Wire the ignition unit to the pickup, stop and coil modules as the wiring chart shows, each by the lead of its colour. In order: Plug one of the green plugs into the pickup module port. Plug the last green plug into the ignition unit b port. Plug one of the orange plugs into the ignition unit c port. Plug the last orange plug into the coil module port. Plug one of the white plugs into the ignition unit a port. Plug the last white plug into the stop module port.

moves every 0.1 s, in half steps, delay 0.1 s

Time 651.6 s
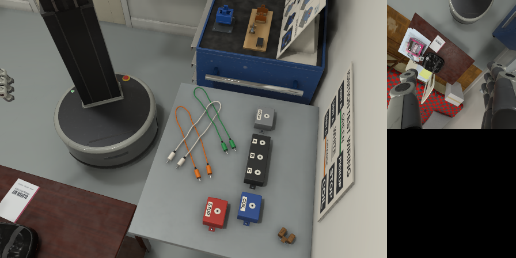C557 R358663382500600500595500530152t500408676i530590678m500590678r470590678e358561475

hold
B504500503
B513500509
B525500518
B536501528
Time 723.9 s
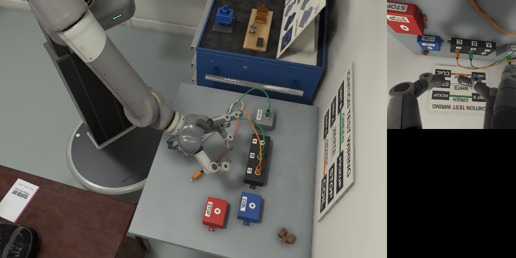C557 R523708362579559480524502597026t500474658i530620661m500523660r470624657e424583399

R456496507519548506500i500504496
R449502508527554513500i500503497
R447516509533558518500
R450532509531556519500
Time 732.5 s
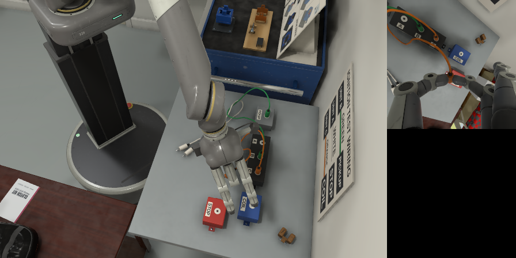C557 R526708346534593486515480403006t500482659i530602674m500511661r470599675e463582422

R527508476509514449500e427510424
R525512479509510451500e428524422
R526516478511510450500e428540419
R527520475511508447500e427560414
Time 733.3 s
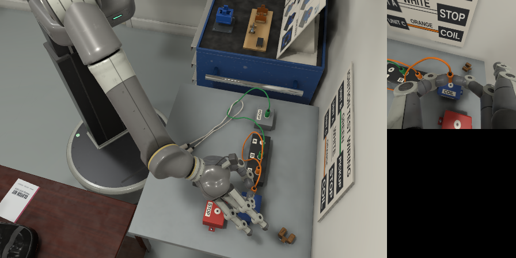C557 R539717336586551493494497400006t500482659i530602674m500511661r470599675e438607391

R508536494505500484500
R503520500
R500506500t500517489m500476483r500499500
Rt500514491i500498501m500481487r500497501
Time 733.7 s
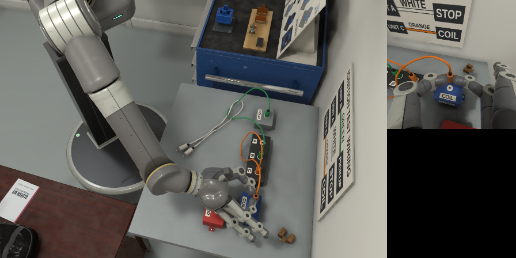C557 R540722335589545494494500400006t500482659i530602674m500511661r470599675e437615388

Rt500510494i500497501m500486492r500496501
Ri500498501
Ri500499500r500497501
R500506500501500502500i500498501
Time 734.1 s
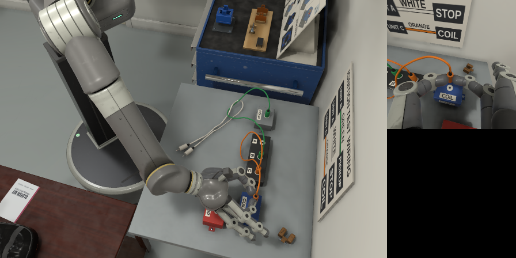C557 R540722335589545494494500400006t500481659i530599675m500511661r470594676e437616388

R499516498504500505500
R499522498504500505500
R499522498501500504500r500501500
R498520501
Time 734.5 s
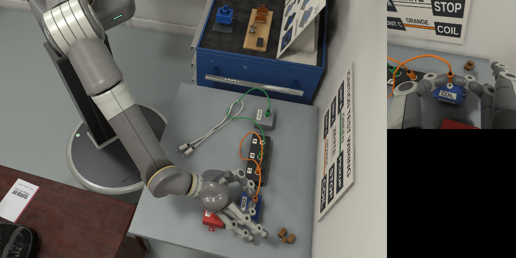C557 R540726335588547495494502400006t500481659i530597676m500511661r470593677e438618388

R498516501
R500514500
R499514498
R500510500
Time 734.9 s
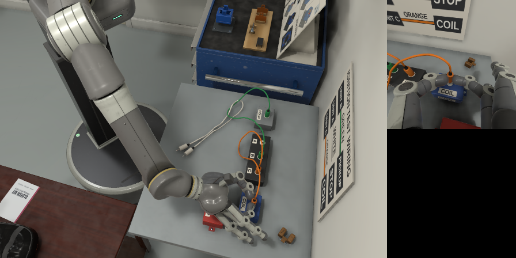C557 R540730335588548495494501400007t500481659i530597676m500511661r470595677e439621387

hold
Rt500512493m500483490
Rt500514491m500481487
Rt500516490m500477485
R500508500t500518488m500474482
R500512500t500519487m500473480
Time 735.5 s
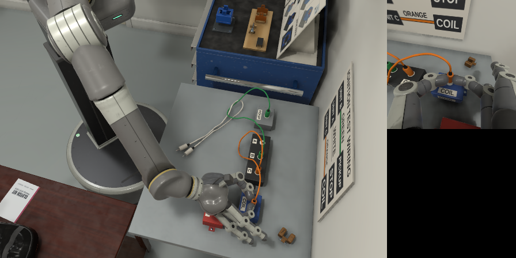C557 R540730335588548495494501400007t500481659i530597676m500511661r470595677e439621387

R501514502
R500514500
R500518500
R500522500501500502500
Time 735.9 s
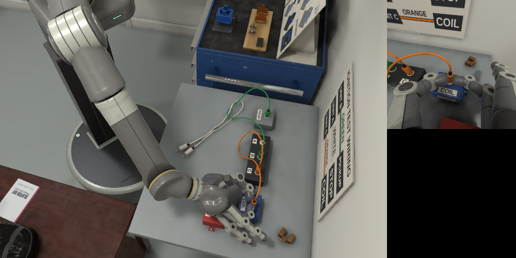C557 R540731335588547495494501400007t500482659i530597676m500511661r470595677e439623387

R500524500
R500522500
R500522500
hold
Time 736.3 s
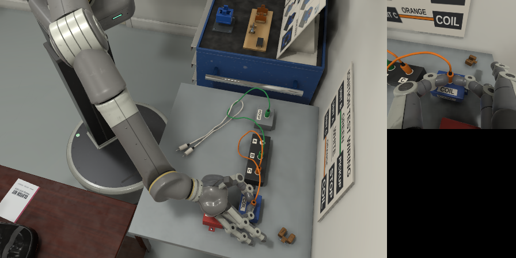C557 R540733335588547495494501400007t500481659i530597676m500511661r470595677e439624387

hold
R500512500
R498504501
R500498500
R500496500
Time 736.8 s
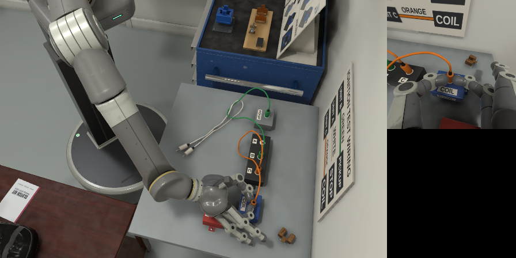C557 R540733335588548495494502400007t500481659i530597676m500511661r470595677e439623387

R500494500t500517489m500474482r500499500
Rt500515491i500499500m500478486
Rt500516490m500476484
Rt500518488m500474481
Rt500514491i500499500m500478486
R500498500t500505497i500500501m500492496
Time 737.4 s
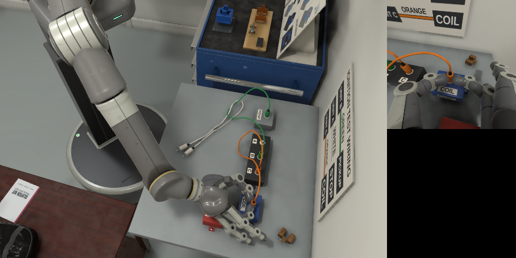C557 R540733335587548495494502400006t500481659i530596676m500511661r470593677e439623387

R500500500t500499500i500501500m500501500
Rt500498500m500502500
R498500501t500496500m500504500
R496500501t500495500m500505500
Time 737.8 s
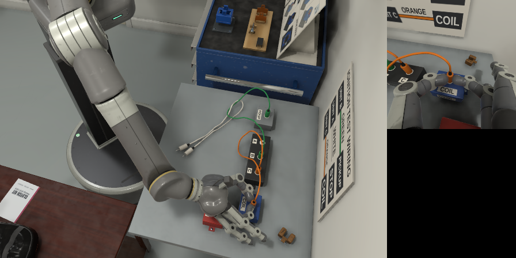C557 R540732335588548495494501400008t500481659i530597676m500512661r470593677e439623387

R494498502t500491499i500513492m500511499r500515492
R487490502t500495499i500516491r500520489
R480480503t500498499i500516490r500522486
R466464508i500514490r500517488
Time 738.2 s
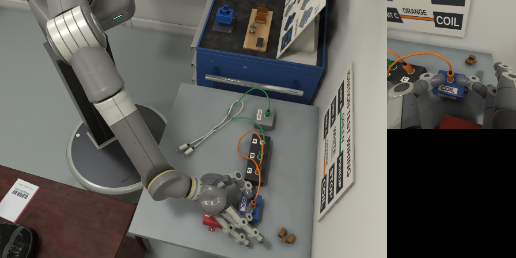C557 R538731335588548495493501400024t500474658i530607671m500521660r470605671e438621387

R458448514500500503500i500511491r500512491
R456438525496500515500i500512490e478404521
R459438535491502529500r500504497
R457442546492500540500i500503497
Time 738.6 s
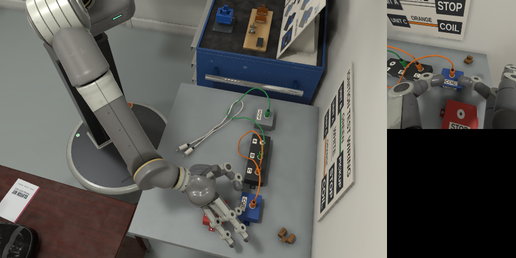C557 R530721338585552494493500400026t500474658i530621660m500524660r470623659e433606389

R454448556497496550500i500501499
R456456555496492552500
R461468551495490551500
R465476550494488549500
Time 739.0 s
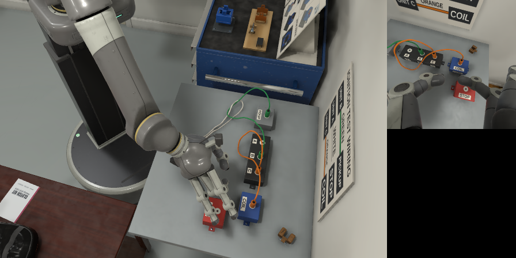C557 R519710349564576492496493400026t500474658i530624657m500524660r470625657e440581406

R466482552490486547500
R465488553485484548500e560466592
R466494552483486547500e554476587
R470500547480488547500e558486589
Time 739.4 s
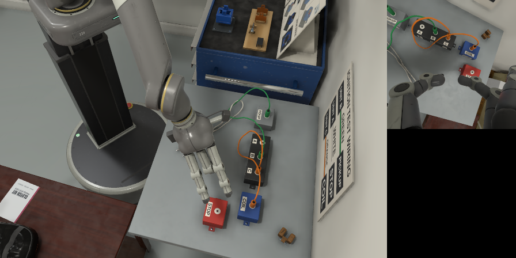C557 R511706361536593490509486401026t500474658i530625657m500524660r470625657e453570426

R471504546479488545500e563496593
R474508546478488544500e567506595
R474510546476490542500e569516598
R473516547476492545500e574530602
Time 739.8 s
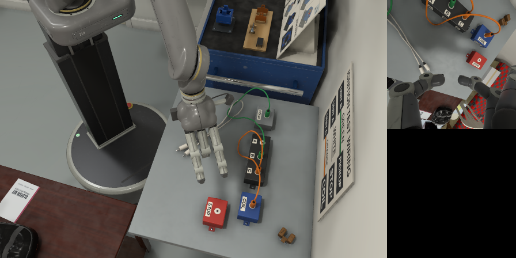C557 R503707371507597477524476406026t500474658i530625657m500524660r470625657e464568445

R471526551475494548500e578548604
R469538555475494551500e582568601
R467556554478494551500
R471568548483496545500
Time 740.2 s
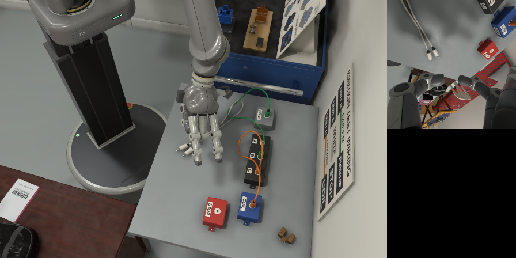C557 R496712382477589461538471412026t500474658i530625657m500524660r470625657e479576465

R481570531491498529500
R489558515
R494534505500500503500
hold
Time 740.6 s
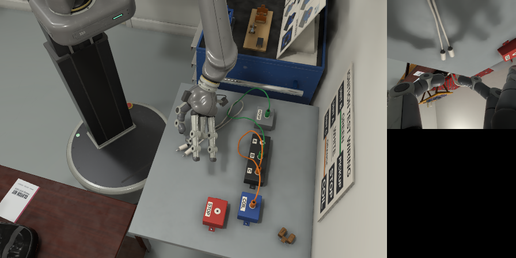C557 R491726389460579454545474415026t500474658i530625657m500524660r470625657e491594476

hold
R500500500
hold
hold
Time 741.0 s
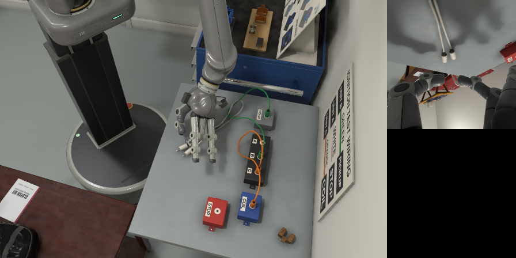C557 R491728389460579454545474415026t500474658i530625657m500524660r470625657e492595476

R498514504t500505500m500495500
R496528505
R495536506m500495500
R495540506t500503500m500496500
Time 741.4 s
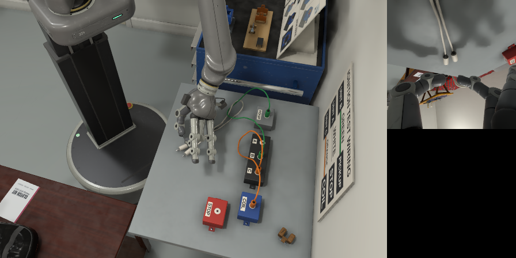C557 R490731390460579454545474415020t500477658i530625657m500521660r470625657e493597476

R494540505t500499500m500499500
R495536504t500502499i500498502m500495498r500499501
R500530503t500502500i500499500m500499500r500500499
R501522502500498500500t500502499i500499501m500495498r500499501
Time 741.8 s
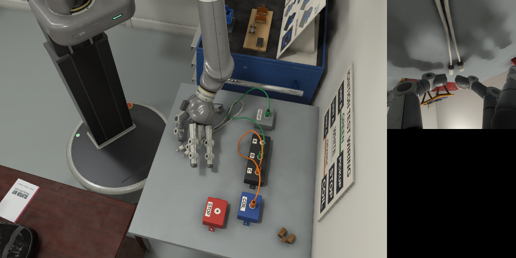C557 R489740391459579454545474415014t500479658i530624657m500516659r470624657e496605475

R498514501t500502500i500501499m500501501r500501499
R500508500i500504496r500504496
Ri500503497r500503497
Rt500500501
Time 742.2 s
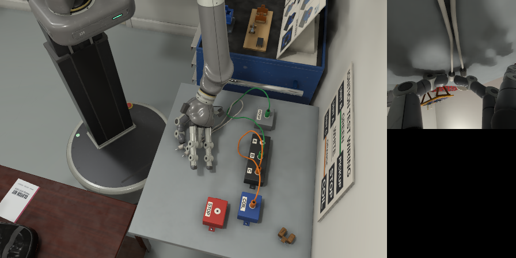C557 R489742391459579454546474415011t500481657i530623659m500515660r470623659e497607475

Ri500504497r500503497
hold
Rt500504501i500502498m500496500r500503498
Rt500505500m500495500
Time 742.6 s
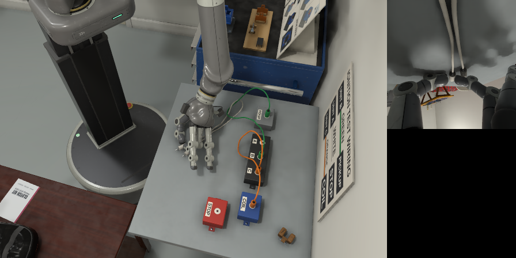C557 R489742391459579454546475415012t500481658i530624657m500516660r470622659e497606475

R500504497t500505500m500495500
Rt500500499m500499500
Rt500505497i500496503m500489494r500497502
Rt500512493i500493506m500480487r500493506
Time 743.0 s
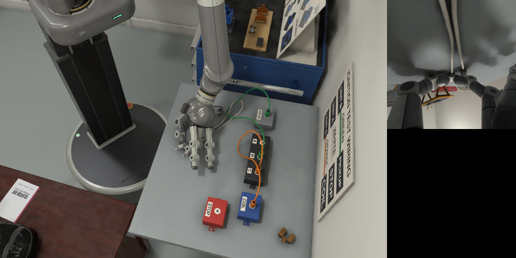C557 R489742391460579454546475415007t500483658i530625657m500514661r470624657e497606475

R499502498t500517490i500493506m500473481r500492506
R499496498i500492506r500492506
R499486498t500518489i500492506m500472481r500492506
R498474501t500517489i500492506m500474482r500492505
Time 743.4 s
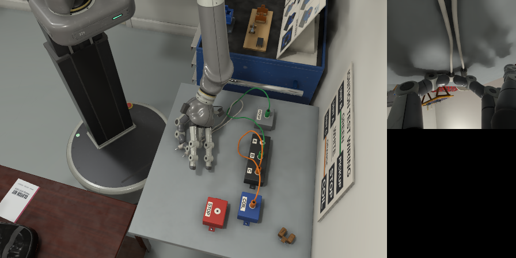C557 R489742391460579454546474415007t500483658i530617663m500514661r470616663e497606475

R500466503t500514492i500492505m500479487r500492505
R500460500t500510494i500492505m500484491r500492505
R499460498t500509495i500492505m500486492r500492505
R499474498i500492505r500492505
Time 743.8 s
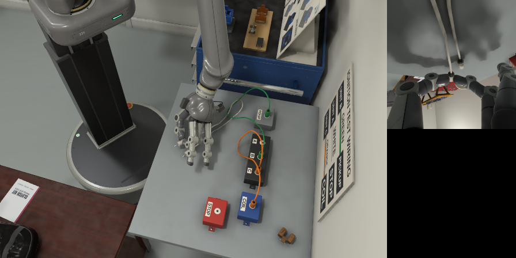C557 R489735391460579454546474415007t500483659i530607670m500513661r470607670e494601477

Ri500492504r500491504
R500500500i500495502r500492504
hold
Rt500509494i500497501
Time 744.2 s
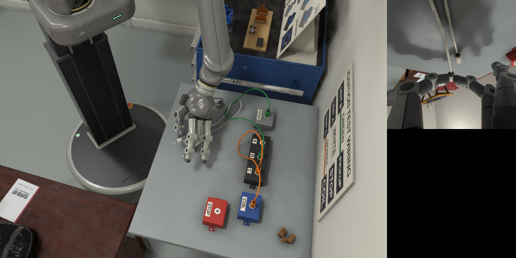C557 R489732391460579454546474415007t500483659i530597675m500513661r470596676e493598477

R501496502
R505476504498502497500
R511454509493504490500
R523440515486510478500
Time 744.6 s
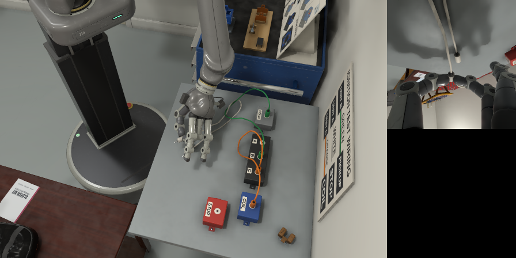C557 R490730391460579453545473415007t500483659i530595676m500513661r470594677e493596478

R537438517480516463500t500510494m500485491
R547446517476518453500t500512493m500482489r500501500
R553458515477520448500t500513492m500479487
R558472515479522444500t500515490m500477485
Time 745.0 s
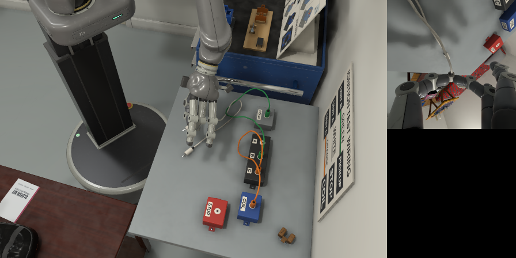C557 R498717395476580446526452417007t500483659i530595676m500513661r470594677e486587491

R560480511480520443500t500517489m500475483
R560486508485520442500t500518488m500472481
R562492507488518439500
R562498504491518440500
